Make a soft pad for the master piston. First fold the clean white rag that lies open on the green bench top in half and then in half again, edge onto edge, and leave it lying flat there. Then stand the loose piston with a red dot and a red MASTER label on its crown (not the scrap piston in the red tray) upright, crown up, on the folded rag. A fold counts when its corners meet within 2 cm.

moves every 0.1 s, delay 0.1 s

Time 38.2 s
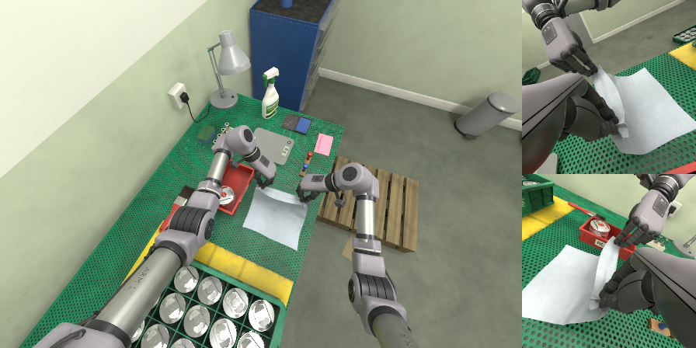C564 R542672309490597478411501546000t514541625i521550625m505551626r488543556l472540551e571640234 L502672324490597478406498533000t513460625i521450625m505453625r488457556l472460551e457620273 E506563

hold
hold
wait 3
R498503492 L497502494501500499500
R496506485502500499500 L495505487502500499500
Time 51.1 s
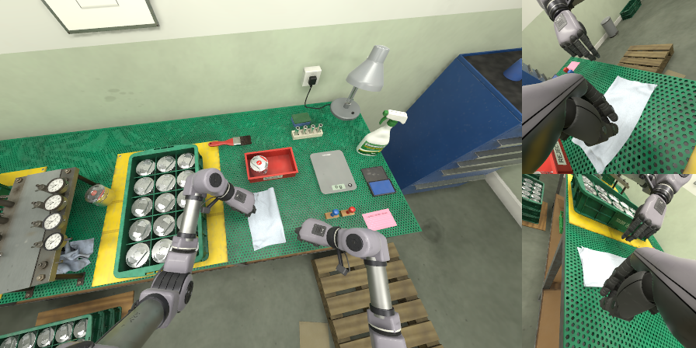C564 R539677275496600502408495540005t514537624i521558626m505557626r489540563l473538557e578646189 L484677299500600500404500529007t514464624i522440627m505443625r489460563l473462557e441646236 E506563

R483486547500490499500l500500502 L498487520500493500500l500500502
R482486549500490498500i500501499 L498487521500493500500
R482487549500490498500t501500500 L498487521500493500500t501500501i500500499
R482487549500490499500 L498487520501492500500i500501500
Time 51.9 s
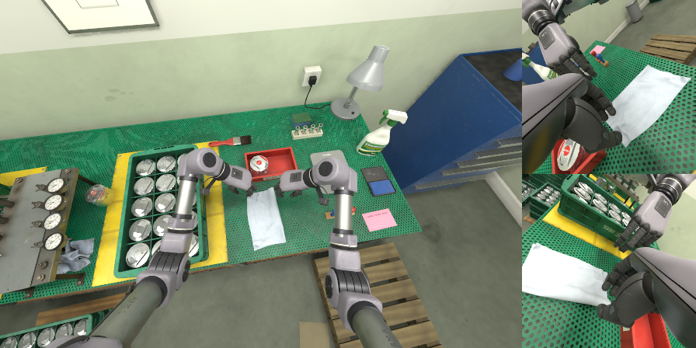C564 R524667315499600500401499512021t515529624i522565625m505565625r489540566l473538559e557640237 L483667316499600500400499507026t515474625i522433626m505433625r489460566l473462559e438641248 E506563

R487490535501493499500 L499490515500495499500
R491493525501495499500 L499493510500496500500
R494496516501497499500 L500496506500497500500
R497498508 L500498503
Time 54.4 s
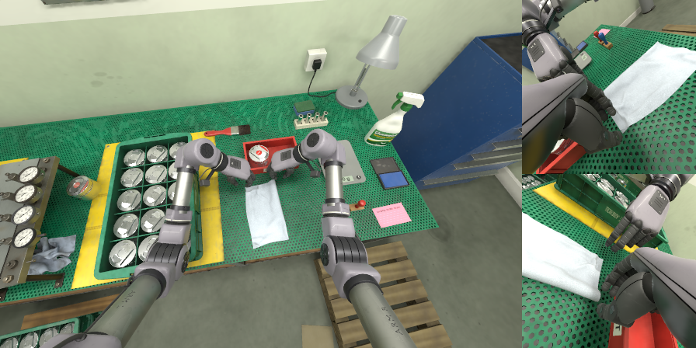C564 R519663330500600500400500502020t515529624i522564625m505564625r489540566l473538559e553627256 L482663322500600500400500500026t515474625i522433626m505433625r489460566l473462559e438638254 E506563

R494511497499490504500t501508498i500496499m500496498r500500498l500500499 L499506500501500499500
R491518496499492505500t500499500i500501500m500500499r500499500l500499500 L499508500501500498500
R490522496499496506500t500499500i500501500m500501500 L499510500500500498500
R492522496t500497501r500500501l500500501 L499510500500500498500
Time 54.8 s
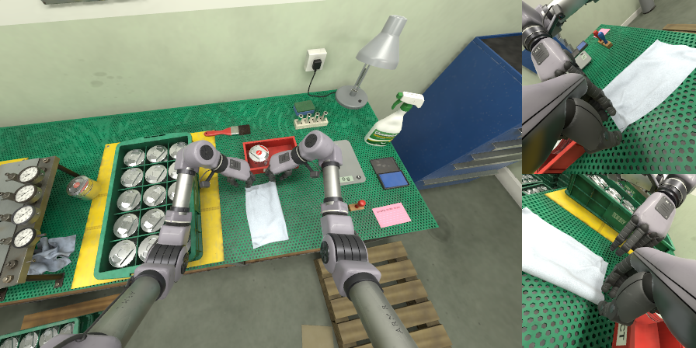C564 R516667329496600499400496492013t515533623i522562625m505561624r489540565l473538559e552626258 L482665322502600501400502500026t515474625i522433626m505433625r489460566l473462559e437639252 E506563

R496518497500500502500m500501501 L500509499500500498500
R498515499 L500507500
R499512500 L500505500
R500509500
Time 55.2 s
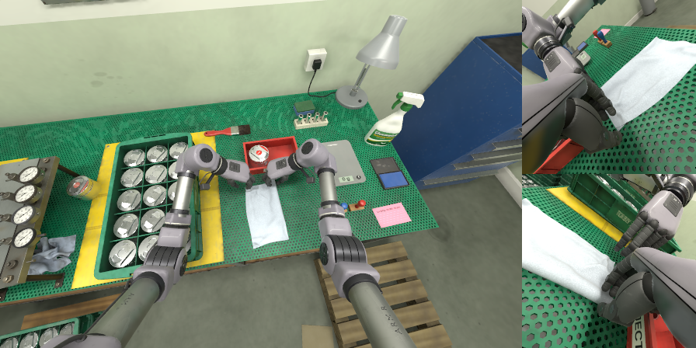C564 R514675327492600498401492491018t515530624i522564625m505563625r489540566l473538560e552626257 L482668322504600501400504500026t515474625i522433626m505433625r489460566l473462559e436639251 E506563

R500507500
hold
hold
R499504499500500501500t498499501
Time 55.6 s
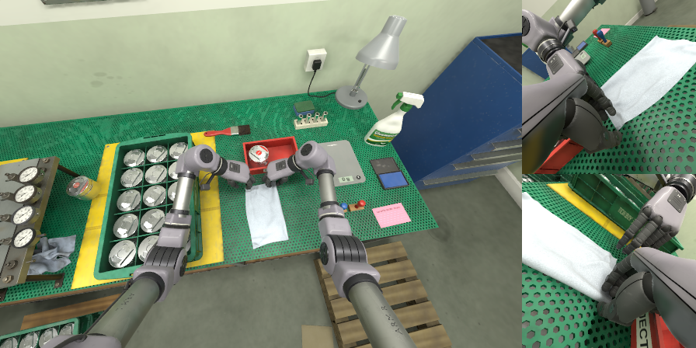C564 R514677328492600499401492491017t516531624i522564625m505563625r489540566l473538560e552626257 L482669322504600501400504500026t515474625i522433626m505433625r489460566l473462559e436639251 E506563

hold
Rt498499501
Rt497498501
hold
Rt497497500 L499500500
hold
Rt496497500
hold
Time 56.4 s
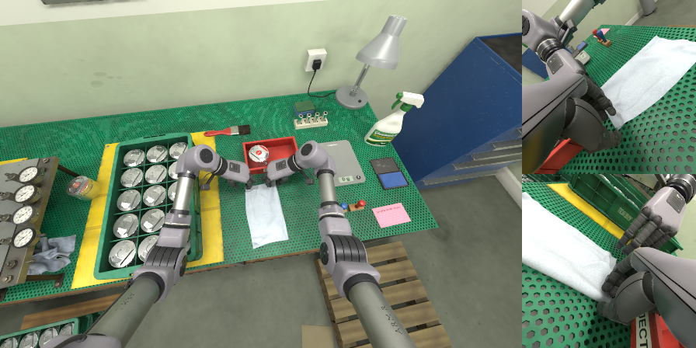C564 R514677328492600499401491491017t516531624i522564625m505563625r489540566l473538560e552626257 L482669322504600501400504500026t515474625i522433626m505433625r489460566l473462559e436639251 E506563

Rt496497501
L499500500
R499504499t498501500i500498500m500496500
R498503499t499504500i500496500m500495500
R496503499m500495500
R495503499i500496500m500495500
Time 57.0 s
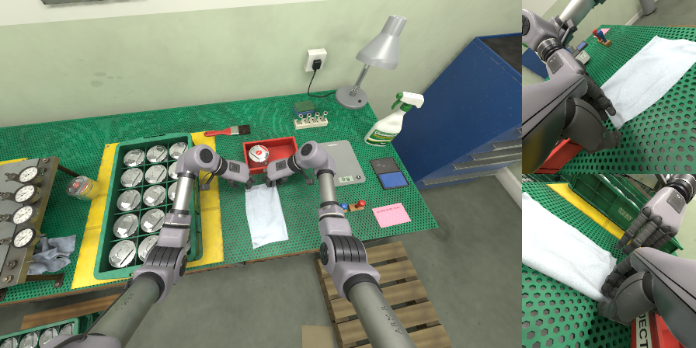C564 R514677328492600499401492491014t516531625i522561625m505560625r489540566l473538560e552626257 L482669322504600501400504500026t515474625i522433626m505433625r489460566l473462559e436639251 E506563

R494503498t499506500i500496500m500495500
R494503498t499507499i500496500m500495499
R494504498t499508499i500496500m500494499
R495504498t500509499i500496500m500495500
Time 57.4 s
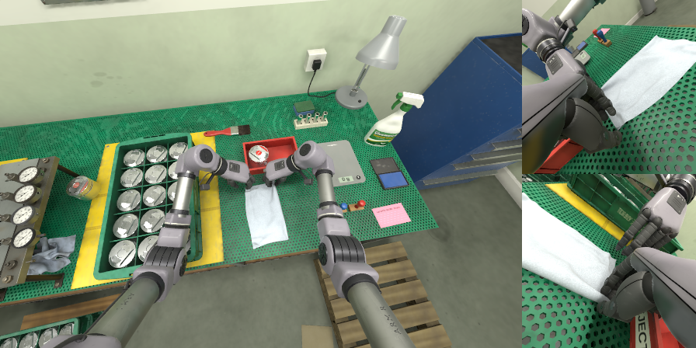C564 R513677328492600499401492491008t515532625i521557625m505554625r489540566l473538560e551626257 L482669322504600501400504500026t515474625i522433626m505433625r489460566l473462559e436639251 E506563

Rt500508499i500496500m500496500
Rt500509499i500495500m500495500
R497503498499500503500t500510499i500495500
R498502498498500508500t500511499i500495499
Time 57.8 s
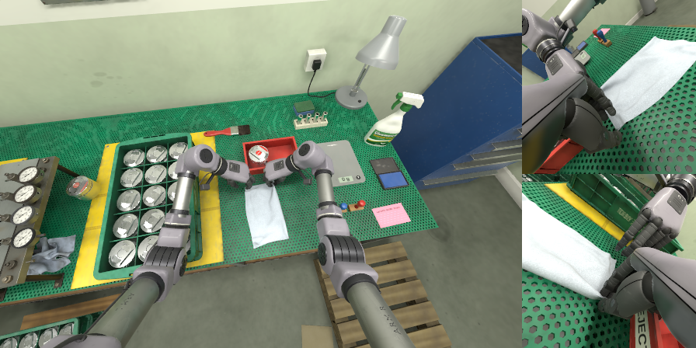C564 R512677328491600499401491491001t515535626i521552626m505549626r489540566l473538560e551626257 L482669322504600501400504500026t515474625i522433626m505433625r489460566l473462559e436639251 E506563

R499502498498500512500t501511499i500495499
R501503498497500515500t502515495i499493497m500494497l500500499
R500503498497500515500t504531488i499485494m500487493r500500498l500500497
R500503498498500514500t506543478i498478490m500481488r500500497
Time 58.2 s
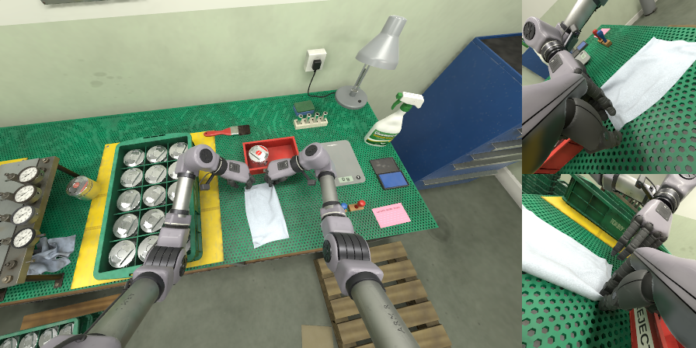C564 R512676328475597496404475491000t514537627i521551626m505549626r489540566l473538559e554625258 L482669322504600501400504500026t515474625i522433626m505433625r489460566l473462559e436639251 E506563

R498503498499500510500t507546475i498477489m500479487
R499503498r500500497l500500498
Rm500480487r500500497l500500498
Rl500500498
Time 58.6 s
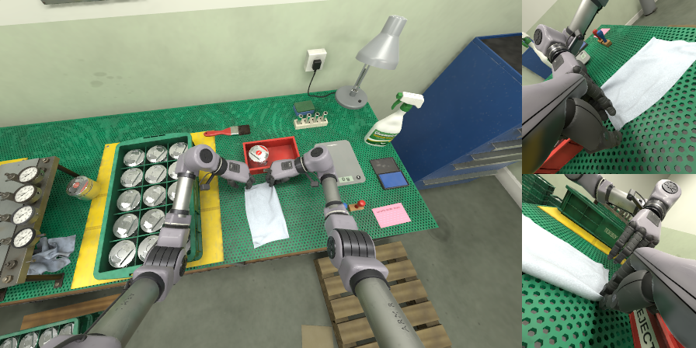C564 R512676327465593495407464492000t514538626i521549625m505548626r489540562l473538556e556623260 L482669322504600501400504500026t515474625i522433626m505433625r489460566l473462559e436639251 E506563

Rr500500497l500500498
Rl500501498
Rr500501497l500501498
Rl500501498 L502502500501500499500t500502500i500498500m500498500
Rr500501498l500501498 L506504501501500498500
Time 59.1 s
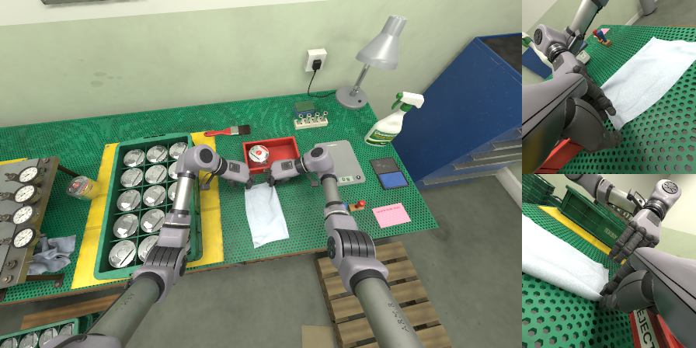C564 R512676327465593495407464492000t514538626i521549625m505548626r488541558l473539553e556623260 L482669322504600501400504500026t515474625i522433626m505433625r489460566l473462559e436639251 E506563

Rr500501498 L509507501500500497500
Rr500501499l500501499 L511509503500500497500
Rr500502499l500501499 L509511502500500498500
L506512501501500498500
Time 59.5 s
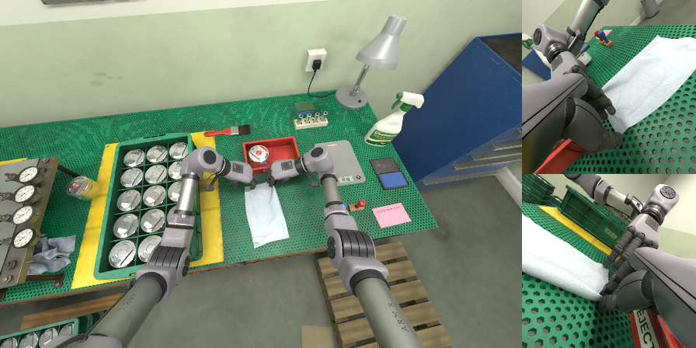C564 R512676327465593495407464492000t514538626i521549625m505548626r488542556l472540551e556623260 L486672323508600501400508500030t515476625i522431626m505431625r489460566l473462559e438639251 E506563

L503512500
L501510500
L500507500
L499506499
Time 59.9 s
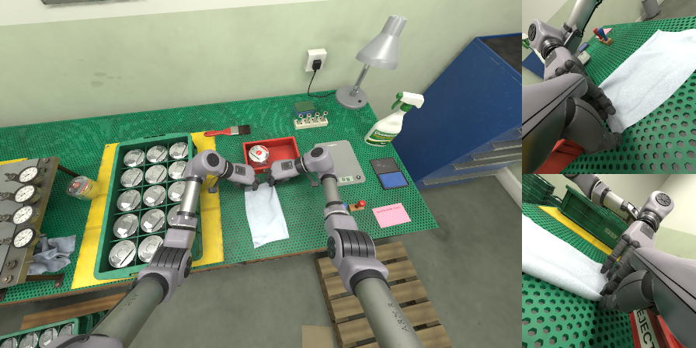C564 R512676327465593495407464492000t514538626i521549625m505548626r488543556l472540551e556623260 L488676323509600502400509500030t515476625i522431626m505431625r489460566l473462559e439640251 E506563

L499505499
hold
Lt499501500
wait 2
L499504499499500502500
L500504499499500505500
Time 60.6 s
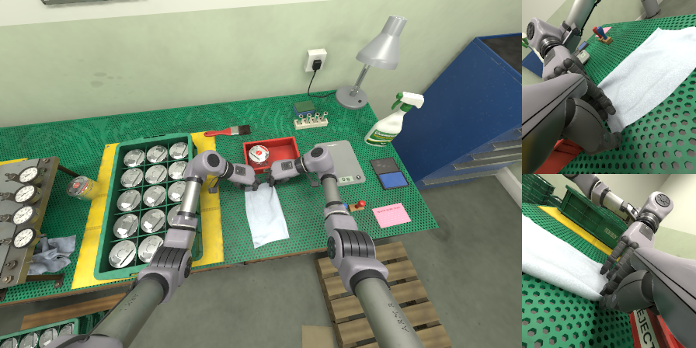C564 R512676327465593495407464492000t514538626i521549625m505548626r488543556l472540551e556623260 L488677323509600502400509500029t516475624i522431626m505431625r489460566l473462559e440640250 E506563

L500503499499500504500
Lt498502500
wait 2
L500502499t499498501i500504500m500503501
L502502499500500499500t500497501i499506500m500504501
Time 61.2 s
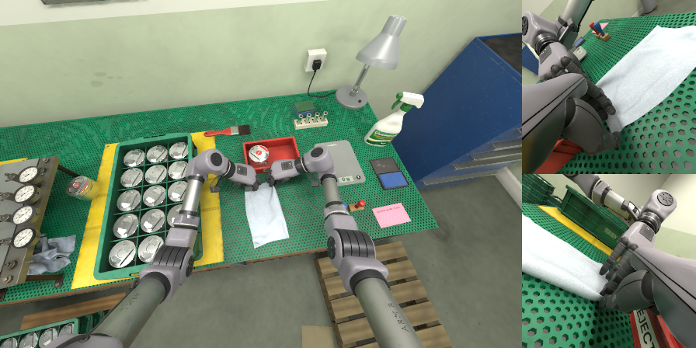C564 R512676327465593495407464492000t514538626i521549625m505548626r488543556l472540551e556623260 L488677323504600501400504500029t515475624i522431626m505431625r489460566l473462559e441639251 E506563

L503503499m500505500
L503503499500500499500t500493500i499506500m500506500
L503504498500500498500t500492499i499506499m500506499
L504504498t499490499i499506500m500506500
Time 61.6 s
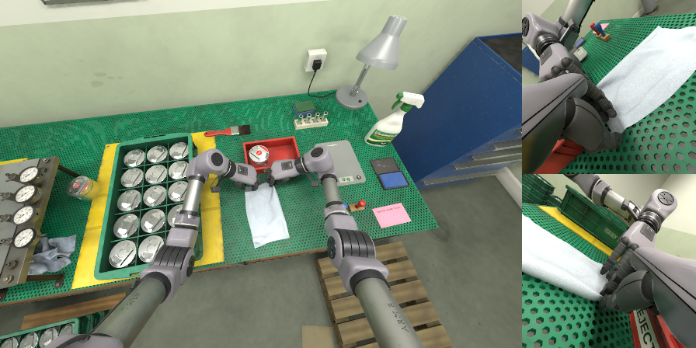C564 R512676327465593495407464492000t514538626i521549625m505548626r488543556l472540551e556623260 L488677324505600501400505500025t516476625i522437626m505436626r489460566l473462559e441639251 E506563

L504504498500500497500t500489499i499506500m500506500
L506504498m500505500
L505504498500500496500t500490499i499506500m500506500
L505505498500500496500t500489499i499506500m500506500
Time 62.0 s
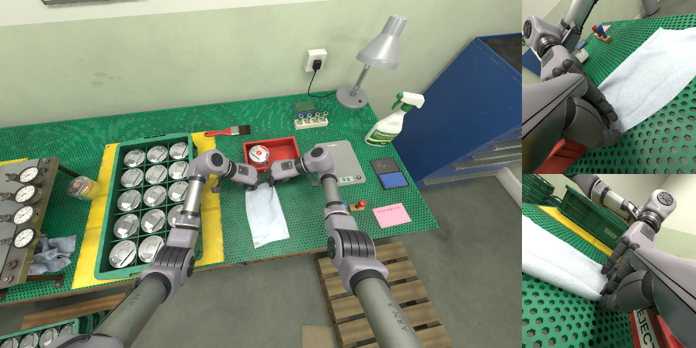C564 R512676327465593495407464492000t514538626i521549625m505548626r488543556l472540551e556623260 L489676324507600502400507500014t515473626i521444626m505444626r489460566l473462559e442640251 E506563

L503505498500500496500t501489499i499506499m500506500
L503505498t501488498i499506498m500506499
L503505498500500498500t501486498
R500502498 Lt501487498m500503500
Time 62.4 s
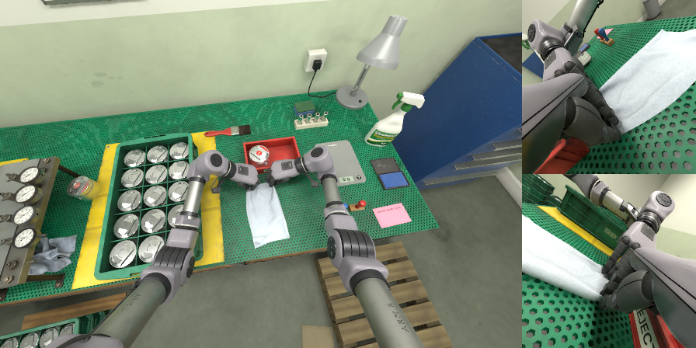C564 R512676327465593495407464492000t514538626i521549625m505548626r488543556l472540551e556623260 L490676324511599502401511500003t514468626i521451625m505451626r489460566l473462559e442640251 E506563

R500499497501500500500 L502501496501500498500t501489499
R500495495502500499500 L502496495503500498500t501488498
R500491494503500499500 L502491494504500498500t502485495i500504498m500505497
R499488494504500499500 L501487495504500498500t504471488i499514495m500511493r500500498l500500498
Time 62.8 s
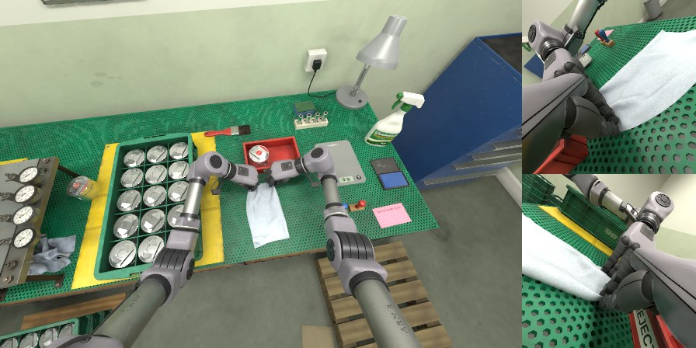C564 R512675327465594496407465491000t514538626i521549625m505548626r488543556l472540551e556625258 L491676323512599504401512500000t514462626i521449625m505453626r489460566l473462559e441641249 E506563

R499489496504500499500 L501488496504500499500t506460478i498521490m500517488r500500497
R500493497 L501491497503500499500t507458477i498524489m500518488l500500497
R501497498501500500500 Lt506463478r500500497
L500499500r500500497l500500498
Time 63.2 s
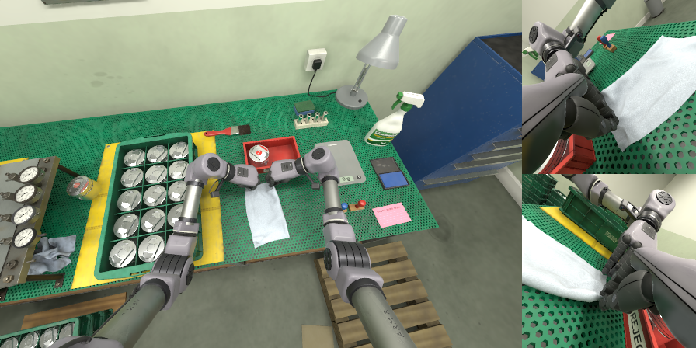C564 R511671325467594501406467490000t514538626i521549625m505548626r488543556l472540551e555629253 L492671321514599510401514501000t514454624i521450625m505454624r489460563l473462557e441642246 E506563

Ll500500498
Lt501503501i500500499m500495501r500499497l500500498
Lr500499500l500499500
Lr500500503l500500502
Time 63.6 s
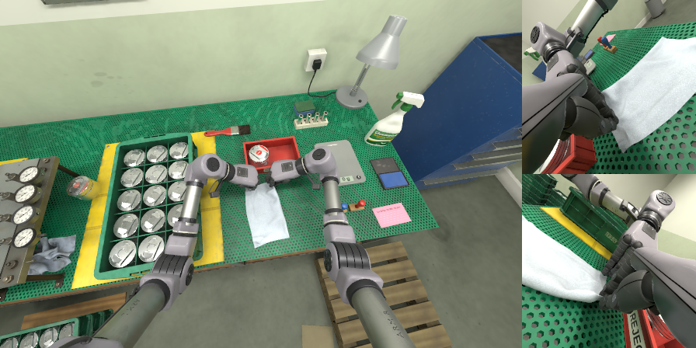C564 R512671325467594501406467489000t514538626i521549625m505548626r488543556l472540551e555630253 L492671321514598510401514501000t514455624i521449626m505454625r489460560l473462555e441642246 E506563

Lt501493497i500506498m500501498
L501501500t501489496i499508498m500504498r500499497l500499498
Lt501489495i499508497m500504498r500500497l500500498
Lt501497498i500504498m500500501r500500497l500500498
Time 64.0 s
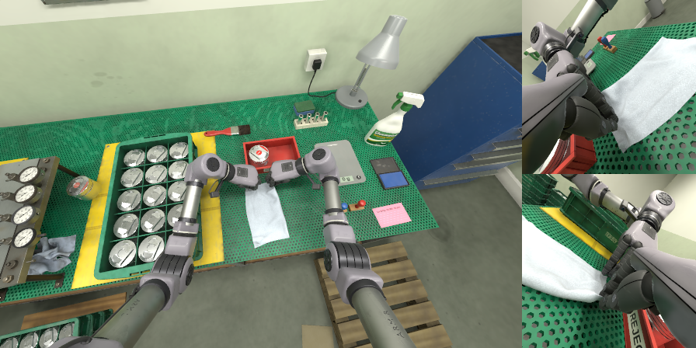C564 R512671325467594501406467489000t514538626i521549625m505548626r488543556l472540551e555630253 L492671321514598510401514501000t515455624i521447626m505451624r489459562l473462556e441642246 E506563

L500500500t500500499i500502499m500498501r500499498l500499498
Lt500498499i500503499m500499500r500499500l500499500
Lr500500501
hold
hold
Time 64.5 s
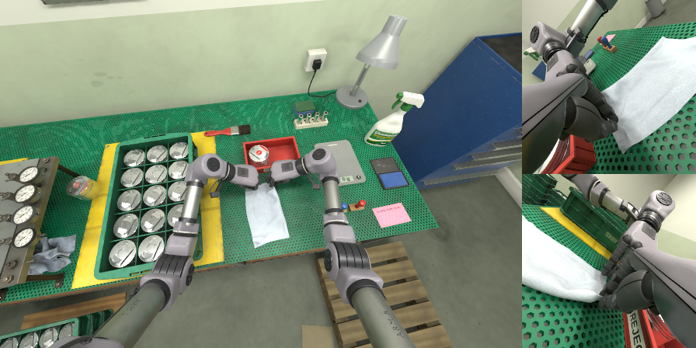C564 R512671325467594501406467489000t514538626i521549625m505548626r488543556l472540551e555630253 L492671321514598510401514501000t515457624i521447626m505451624r488459559l473461554e441642246 E506563

Li500503499r500500501
hold
hold
Lt501498499m500499501
hold
Li500502499l500500501
Lt500498499m500499500
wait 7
R500501500500500502500 L499501500499498502500t500500499i500501500m500498501
R501502500500500503500 L498502501497496503500t500507500i500495501m500492502r500501502l500501501
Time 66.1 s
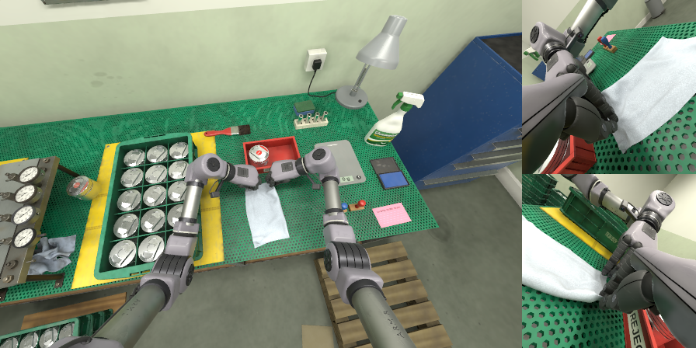C564 R512671325467594501406467489000t514538626i521549625m505548626r488543556l472540551e555630253 L492671321514598510401514501000t515457623i521447626m505450625r488459560l473461555e441642246 E506563

R502503501499500505500 L497502502496493505500t500516501i501487501m500484502r500501505l500501503
R502504501499500507500 L495503503495491506500t500519501i502484501m500482501r500501505l500501504
R501504501499500508500 L495504503495489507500i501487500m500488500r500500504
R501504500499499507500 L495505502495489507500t500506500i501494499
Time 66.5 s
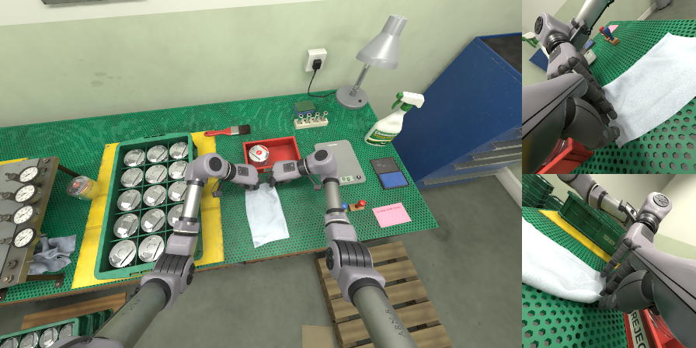C564 R512672325460592500409460490000t514538626i521549625m505548626r488543556l472540551e556629254 L490672322507600505401508491018t515470624i522436627m505437626r489460564l473462558e441642247 E506563

R501503500499499505500 L497506501496493505500i500499499m500499499
R501502500500500503500 L498508500
L499508500
L500508499t500499500i500501500
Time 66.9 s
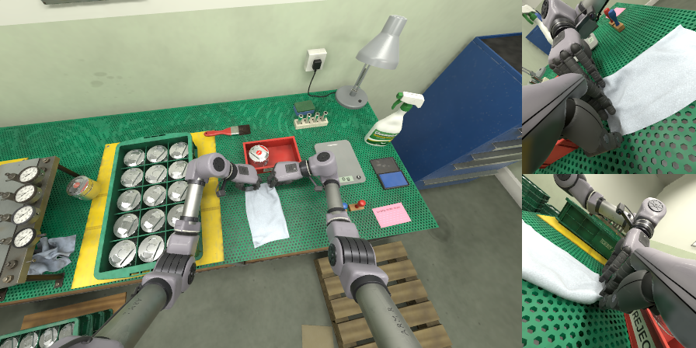C564 R512673325453588499412453490000t514538626i521549625m505548626r488543556l472540551e558627256 L489675322500600500402500480030t515476624i522431626m505431625r489460566l473462559e442642247 E506563

L500506500
L500505501t500499501m500501500
Li500502499
Lt500495499i500505499m500502499r500500499l500500499
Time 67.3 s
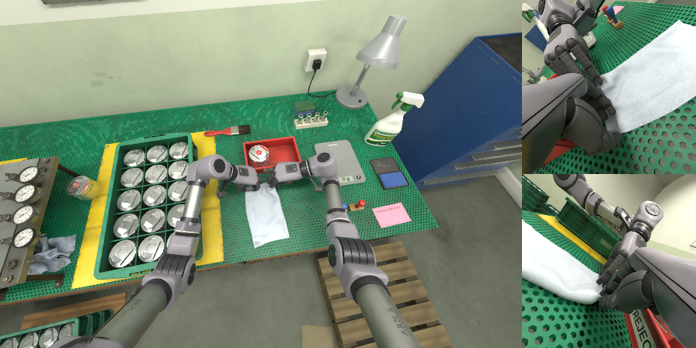C564 R512673325453588499412453490000t514538626i521549625m505548626r488543556l472540551e558627255 L489677322500600500402500480028t515475624i522432626m505432625r489460566l473462559e442642246 E506563

L499503500t501490498i499507499m500505499r500500497l500500497
Lt500493498i500506499m500504499
Lt500498499i500503499m500502500r500500497
Lt500502501i500502500r500500497l500500498
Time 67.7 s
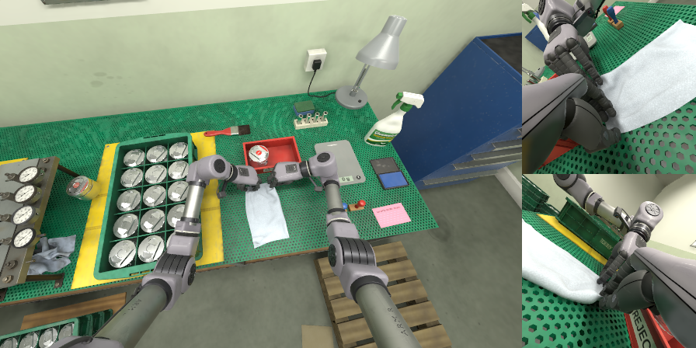C564 R512673325453588499412453490000t514538626i521549625m505548626r488543556l472540551e558628255 L489677322500600500402500480017t516468623i522436625m505436624r489460564l473462557e442642246 E506563

Lt500503501l500499498
Lt500503501i500500501m500499501r500499499l500499499
Li500501500m500500501l500500501
L499502499r500500501
L499499499t500502500i500498500m500498500r500501502l500501502
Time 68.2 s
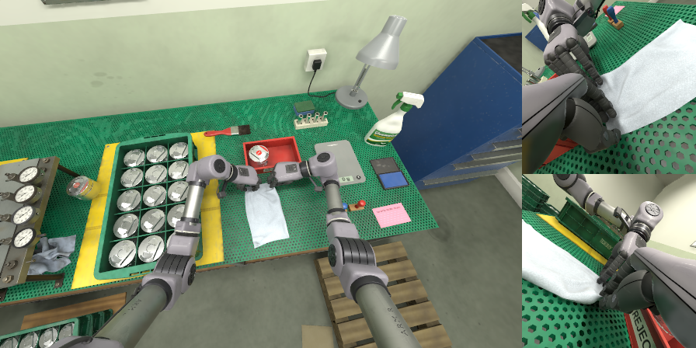C564 R512673325453588499412453490000t514538626i521549625m505548626r488543556l472540551e558628255 L489677322500600500402500480019t515471624i522437625m505436625r489459561l473461555e442642246 E506563

L499497499t500504500i500495500m500496500r500501504l500501503
L499496499t500504501i501494501m500495501r500501504l500500503
L499497500t500503501r500500503
Li500498500l500500501
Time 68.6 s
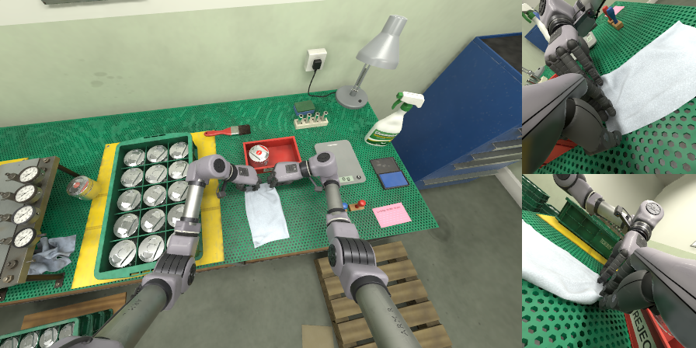C564 R512673325453588499412453490000t514538626i521549625m505548626r488543556l472540551e558627255 L488676322500600500402500480026t515474624i522433625m505433625r489460565l473463558e442642246 E506563

Lm500499500
L500503500
L500504500i500499500
L500503500
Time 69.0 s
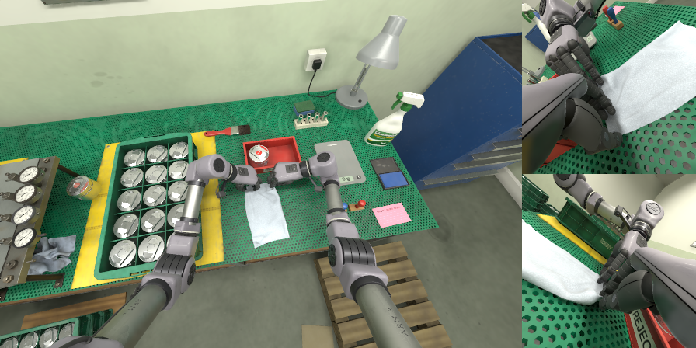C564 R512673325453588499412453490000t514538626i521549625m505548626r488543556l472540551e558628255 L488676322500600500402500480030t515475625i522431625m505431625r489460566l473462559e442642246 E506563

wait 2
L500502500
hold
L501502500
L502502500
L504502500
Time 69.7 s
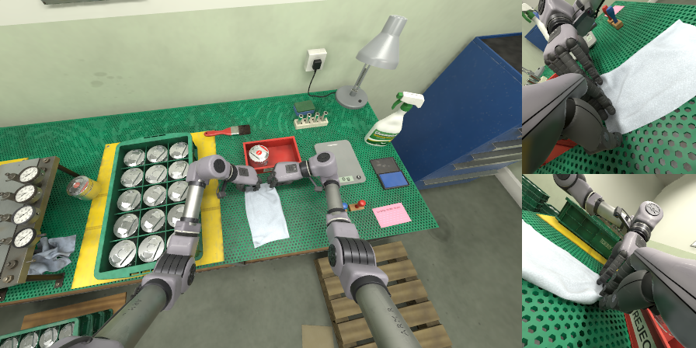C564 R512673325453588499412453490000t514538626i521549625m505548626r488543556l472540551e558628255 L489677322500600500402500480029t515475625i522431625m505432625r489460566l473462559e442642246 E506563

L505501501m500498501
L506501501
L507501501m500497501
L505501500i500498501m500496501
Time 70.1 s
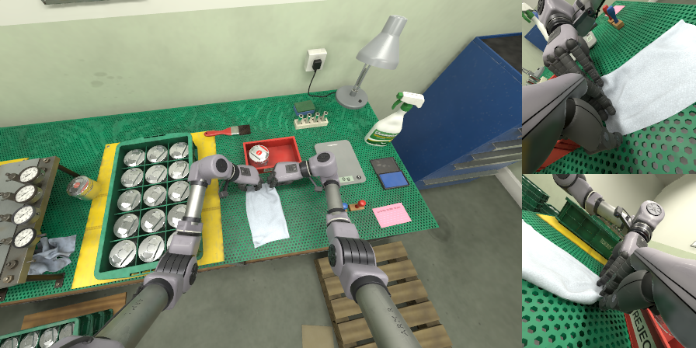C564 R512673325453588499412453490000t514538626i521549625m505548626r488543556l472540551e558627255 L490677323500600500402500480029t515475625i522432625m505432625r489460566l473462559e443642247 E506563

L503502500
Li500497500
L501503500500500499500
Lm500496501
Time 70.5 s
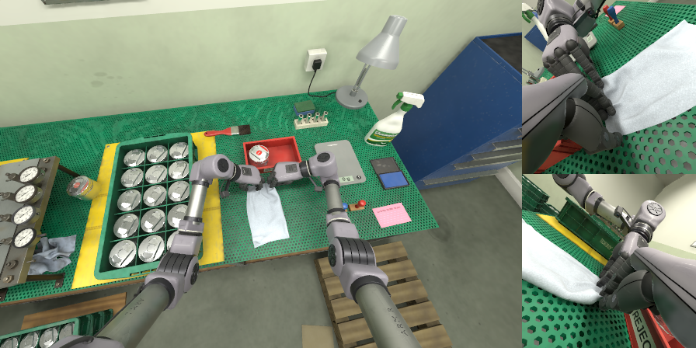C564 R512673325453588499412453490000t514538626i521549625m505548626r488543556l472540551e558627255 L491677323500600500402500480029t515475625i522432625m505431625r489460566l473462559e444642247 E506563

Li500497501m500496502
hold
hold
L501503499t499500499
hold
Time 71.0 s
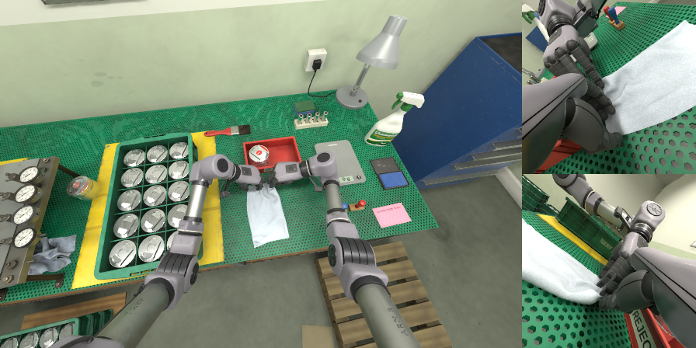C564 R512673325453588499412453490000t514538626i521549625m505548626r488543556l472540551e558627255 L491677323501600501402501480030t515476624i522431625m505431625r489460566l473462559e444642247 E506563

hold
L500504499500500500500m500496502
hold
L500504499500500500500m500495502
Lt501500501
Li500498500
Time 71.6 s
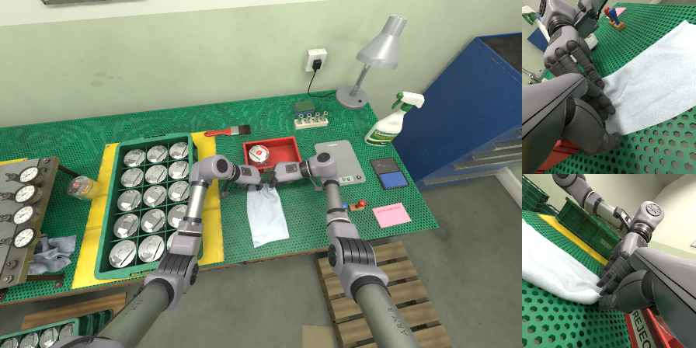C564 R512673325453588499412453490000t514538626i521549625m505548626r488543556l472540551e558628255 L491677323502600501402502480030t514476624i522431625m505431625r489460566l473462559e444642246 E506563

hold
Lt500498500i500503500m500501501
L502504500t500495500i500505500m500504500
L503504500m500505500
L503504500t500493500i499506500m500505500
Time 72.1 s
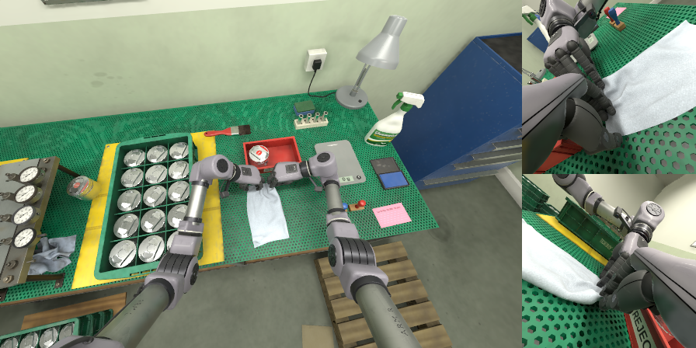C564 R512673325453588499412453490000t514538626i521549625m505548626r488543556l472540551e558627255 L492677323502600501402502480028t515477625i522433626m505434625r489460566l473462559e444642247 E506563

L503505500500500499500t500492499i499505500m500505500
L504505500t500490499i499506500m500505500
L504505500i499506500m500505500
L505505500500500498500t500489499i499506500m500505500
